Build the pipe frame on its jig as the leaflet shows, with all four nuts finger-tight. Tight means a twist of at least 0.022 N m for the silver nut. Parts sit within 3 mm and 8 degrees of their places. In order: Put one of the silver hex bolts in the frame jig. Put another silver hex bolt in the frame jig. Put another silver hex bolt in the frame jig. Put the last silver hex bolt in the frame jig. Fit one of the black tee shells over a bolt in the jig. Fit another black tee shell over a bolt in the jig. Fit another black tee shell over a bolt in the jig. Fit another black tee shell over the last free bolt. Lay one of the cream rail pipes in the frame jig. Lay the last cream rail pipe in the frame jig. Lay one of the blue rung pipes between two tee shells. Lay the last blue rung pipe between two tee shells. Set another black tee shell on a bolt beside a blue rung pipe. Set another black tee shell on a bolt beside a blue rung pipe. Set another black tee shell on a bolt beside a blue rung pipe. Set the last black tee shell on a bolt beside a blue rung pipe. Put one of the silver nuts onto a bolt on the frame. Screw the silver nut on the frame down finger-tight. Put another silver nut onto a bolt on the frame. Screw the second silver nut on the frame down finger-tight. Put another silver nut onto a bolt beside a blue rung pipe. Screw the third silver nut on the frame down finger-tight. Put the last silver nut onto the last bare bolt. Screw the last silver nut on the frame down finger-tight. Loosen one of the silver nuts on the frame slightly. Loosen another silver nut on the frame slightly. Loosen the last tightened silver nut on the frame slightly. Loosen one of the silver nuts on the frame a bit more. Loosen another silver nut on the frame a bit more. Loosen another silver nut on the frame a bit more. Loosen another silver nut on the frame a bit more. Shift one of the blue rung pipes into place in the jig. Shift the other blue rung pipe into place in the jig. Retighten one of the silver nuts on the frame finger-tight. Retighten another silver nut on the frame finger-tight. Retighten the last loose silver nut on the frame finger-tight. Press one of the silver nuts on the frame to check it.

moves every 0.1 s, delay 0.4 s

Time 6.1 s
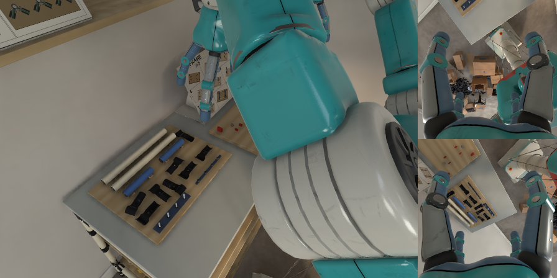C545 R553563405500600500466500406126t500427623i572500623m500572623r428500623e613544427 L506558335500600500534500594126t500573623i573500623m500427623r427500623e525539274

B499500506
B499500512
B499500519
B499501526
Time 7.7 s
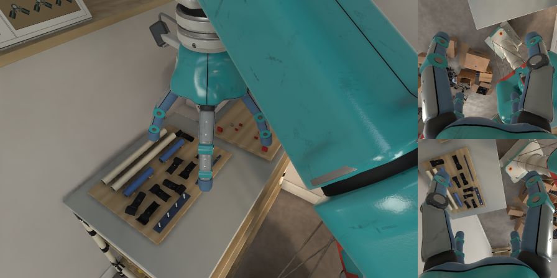C545 R521563384500600500500500400126t500427623i572500623m500572623r428500623e569544425 L501558302500600500499500600126t500573623i573500623m500427623r427500623e540539251

R500499499 B498521586
L501498500 B499523585
B498526582
B497528580
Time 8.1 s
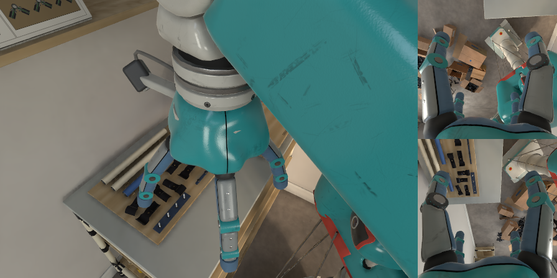C545 R503563365500600500523500403126t500427623i572500623m500572623r428500623e541544416 L503558280500600500477500597126t500573623i573500623m500427623r427500623e553539239

B497531582
B497534581
B496536575
B495538575
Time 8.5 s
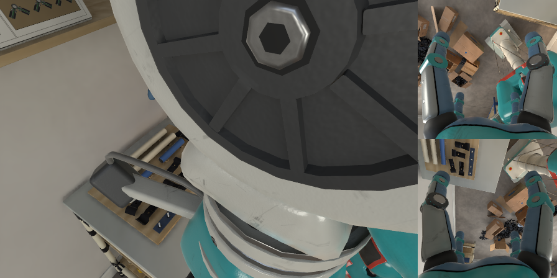C545 R489563339500600500547500412126t500427623i572500623m500572623r428500623e513544398 L511559257500600500453500588126t500573623i573500623m500427623r427500623e569539230

B495541576
L501498500 B496544572
B496547567
B495549560
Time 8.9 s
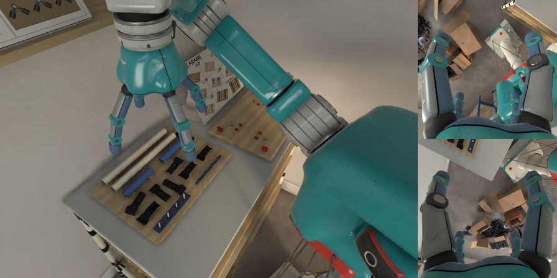C545 R482563311500600500568500426126t500427623i572500623m500572623r428500623e490544374 L523558237500600500432500573126t500573623i573500623m500427623r427500623e586539225

R501498502 B495552552
B495554551
B495557548
B495558549
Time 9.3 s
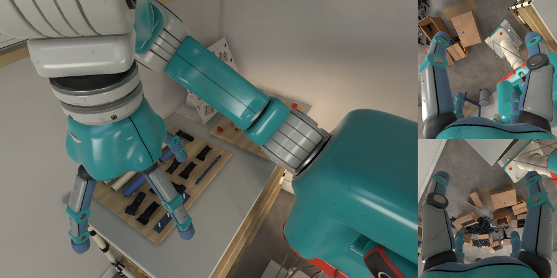C545 R481563282500600501583500444126t500427623i572500623m500572623r428500623e474544346 L538559219500600501417500556126t500573623i573500623m500427623r427500623e602539224

B495559556
B497561558
B499562559
R501499498 B502563549
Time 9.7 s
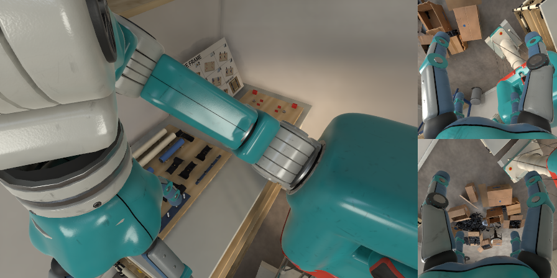C545 R483563267500600500590500456126t500427623i572500623m500572623r428500623e468544330 L548559213500600501410500544126t500573623i573500623m500427623r427500623e611539225

B504564538
B507566515
R499498501 L499499501 B508567492
B506568485
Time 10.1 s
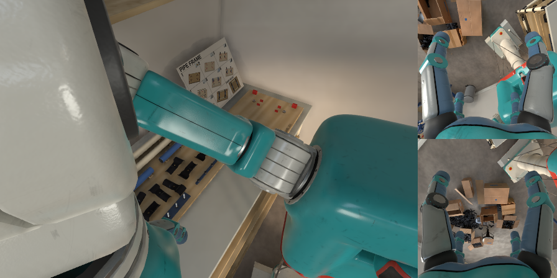C545 R489563253500600500595500469126t500427623i572500623m500572623r428500623e465544311 L561558208500600500405500531126t500573623i573500623m500427623r427500623e622539229

R500498505
L500498505
hold
hold
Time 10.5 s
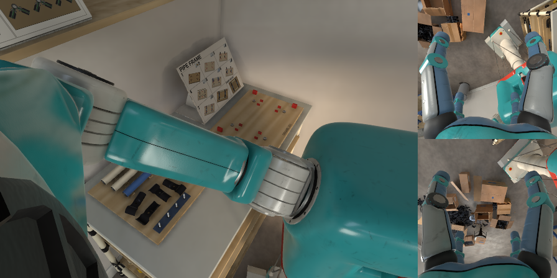C545 R490563246500600501596500473126t500427623i572500623m500572623r428500623e464544305 L564558204500600501404500527126t500573623i573500623m500427623r427500623e624538229

hold
hold
hold
hold
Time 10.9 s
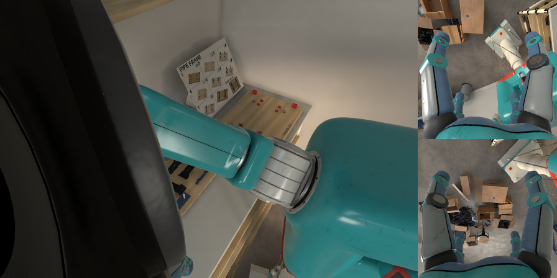C545 R492563247500600500596500474126t500427623i572500623m500572623r428500623e465544305 L566558205500600500403500526126t500573623i573500623m500427623r427500623e625539230

hold
B500500500
B499500496
B495501483
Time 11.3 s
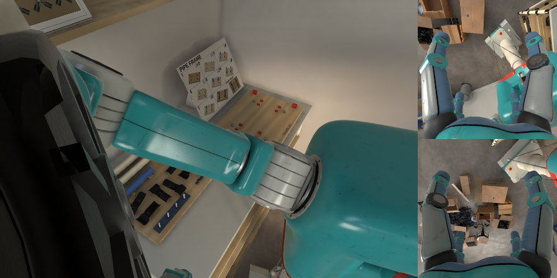C545 R490563249500600500596500471126t500427623i572500623m500572623r428500623e465544306 L563558206500600500404500529126t500573623i573500623m500427623r427500623e624539229

R500496506 L499498507 B491501467
B483499470
B476498459
B471498448
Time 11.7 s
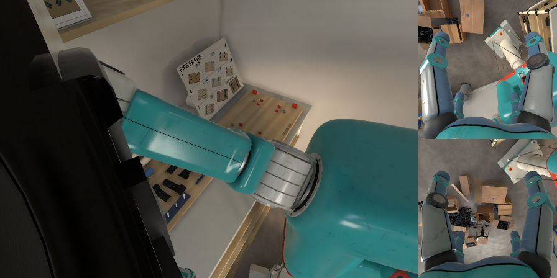C545 R490563253500600501595500469126t500427623i572500623m500572623r428500623e466544313 L562559208500600501405500531126t500573623i573500623m500427623r427500623e622539230

R501498503 L501498503 B466497436
B462496427
R500499502 B459495416
L501499500 B457495406
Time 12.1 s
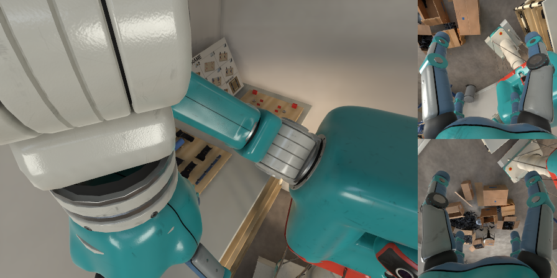C545 R490563276500600500591500458126t500427623i572500623m500572623r428500623e473544337 L556558223500600500409500542126t500573623i573500623m500427623r427500623e618539237

L500499501500501500500 B457494399
B458493398
R500498500500501500500 L500498500 B461491401
B464490405
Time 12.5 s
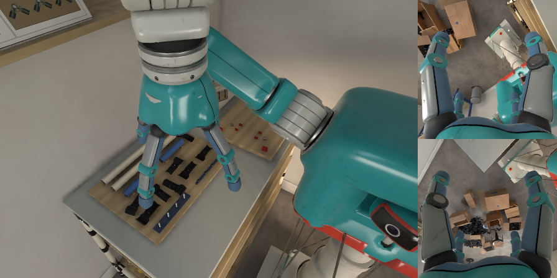C545 R495563311500600500582500443126t500427623i572500623m500572623r428500623e489544374 L551558247500600500418500557126t500573623i573500623m500427623r427500623e615539250

B468489412
B473488422
R500499499 B479486431
B487486443
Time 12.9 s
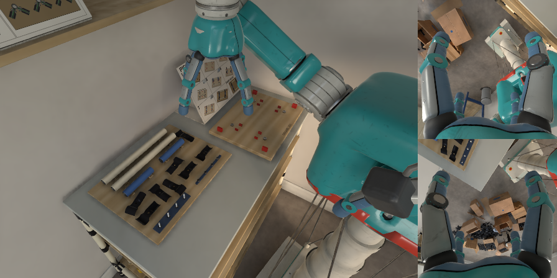C545 R506563348500600500568500427126t500427623i572500623m500572623r428500623e512544411 L547558274500600500432500573126t500573623i573500623m500427623r427500623e610539264

B494485454
R498499499 L499499499
R499499498500499500500 L501499498500499500500
R500499497 L501499497
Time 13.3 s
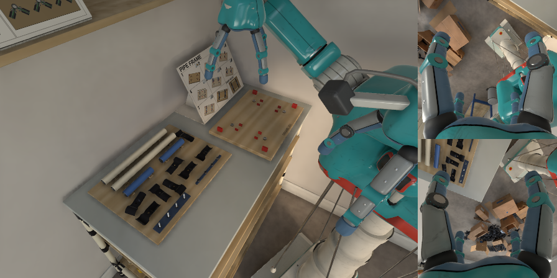C545 R515563369500600500558500419126t500427623i572500623m500572623r428500623e530544430 L547558291500600500441500581126t500573623i573500623m500427623r427500623e608539272

hold
hold
R502498502
L500499501
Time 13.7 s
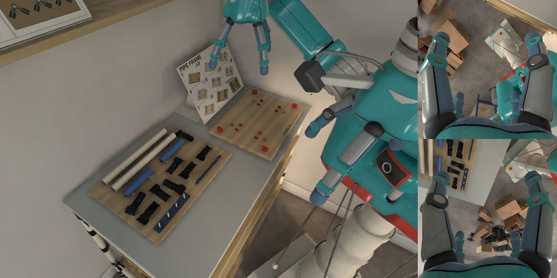C545 R516563374500600500555500416126t500427623i572500623m500572623r428500623e535544435 L544559294501600500445500584126t500573623i573500623m500427623r427500623e605539273

hold
hold
hold
R501499501 B500500500
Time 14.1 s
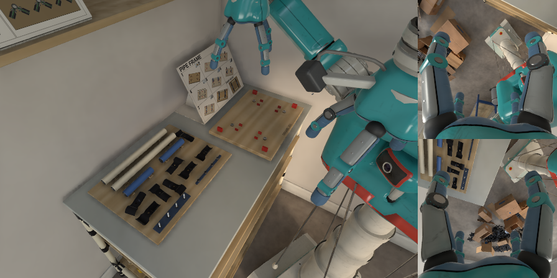C545 R517563374500600500555500416126t500427623i572500623m500572623r428500623e535544435 L545558294500600500445500584126t500573623i573500623m500427623r427500623e605539273

R499500499500501500500
R498501499500503501500
R494505496501505501500
R489509493501507501500e492505494 L499499498
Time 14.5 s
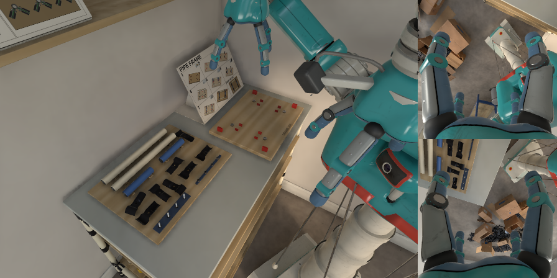C545 R517563374500600500555500416126t500427623i572500623m500572623r428500623e535544436 L545559295500600500445500584126t500573623i573500623m500427623r427500623e605539274

R487511492501509501500e489508493
R486513492501511501500e489509492
R485515491501512502500e488510491
R482519490501514502500e486513491
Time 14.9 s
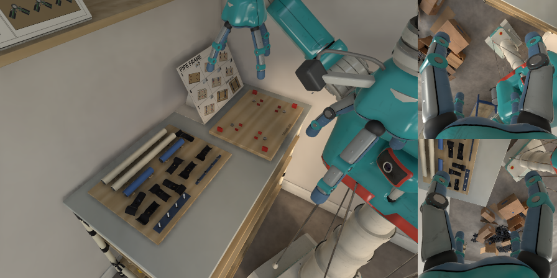C545 R514566373499600501548501413126t500427623i572500623m500572623r428500623e534545434 L545558295500600500445500584126t500573623i573500623m500427623r427500623e605539273

R480523489500516502500e485516491
R479527489500517502500e485518491
R479530489500518502500e484521490
R479533490500519502500e484524491
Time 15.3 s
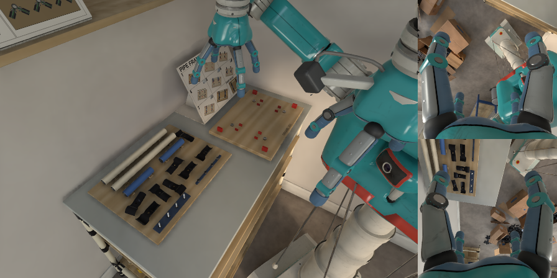C545 R507574368497600503531504405126t500427623i572500623m500572623r428500623e528550430 L545558294500600500445500584126t500573623i573500623m500427623r427500623e605539273

R478536491499520502500e485527492
R478539493498521501500e486530495 L501499501
R479542494498522501500e487533496
R481543496498522501500e488535496 L501498501
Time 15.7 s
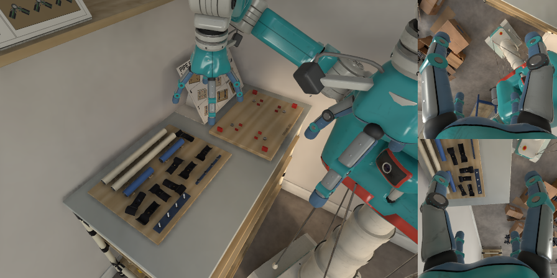C545 R497588363496600504504504400126t500427623i572500623m500572623r428500623e521559425 L545558294500600500445500584126t500573623i573500623m500427623r427500623e605539273

R483545498498523500500e490538498
R484547500498524500500e493538500
R486547503498524500500e496539503
R489546506498523500500e498538505
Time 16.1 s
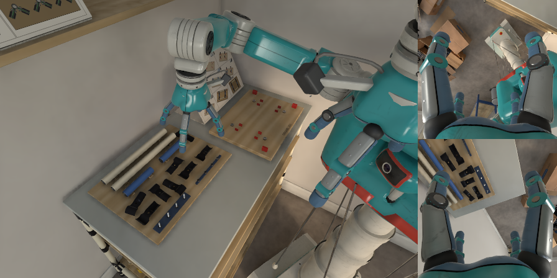C545 R487607360496600503471502404126t500427623i572500623m500572623r428500623e515573423 L545559294500600500445500584126t500573623i573500623m500427623r427500623e605539273

R490545508498523500500e502538507
R492544510498523500500e503538506
R494542512498523499500e505533508
R496540514499522499500e507531509
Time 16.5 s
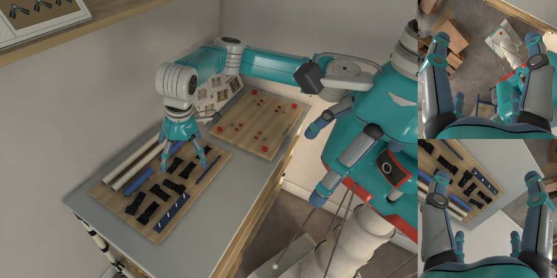C545 R480629360497600501438500421126t500427623i572500623m500572623r428500623e513590423 L545559294500600500445500584126t500573623i573500623m500427623r427500623e605539273

R497536515500520500500e508528509
R499532515500518500500e509525509
R500528514499516499500e509522509
R500524514500514499500e508519507
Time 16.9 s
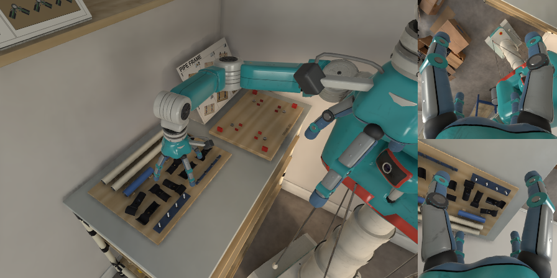C545 R477648365499600500415499448126t500427623i572500623m500572623r428500623e515606427 L545559294500600500445500584126t500573623i573500623m500427623r427500623e605539273

R501519512501511500500e507515506
R502514509500508500500e506511505
R502509507500506500500e505508504
R501505504500504500500
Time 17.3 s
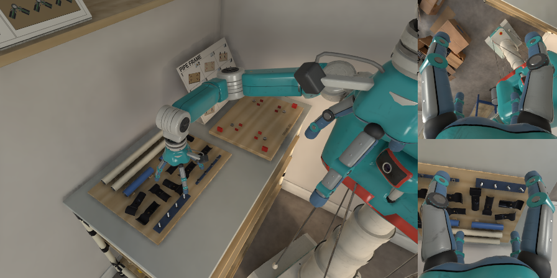C545 R476662372500600500404500471126t500427623i572500623m500572623r428500623e518616430 L545559294500600500445500584126t500573623i573500623m500427623r427500623e605539273

hold
hold
hold
hold
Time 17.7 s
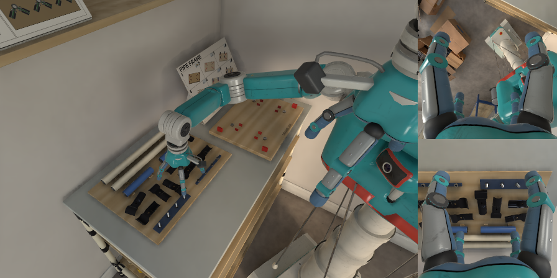C545 R477667375500600500402500480126t500427623i572500623m500572623r428500623e520620432 L545559294500600500445500584126t500573623i573500623m500427623r427500623e605539273

hold
hold
R501496501
hold
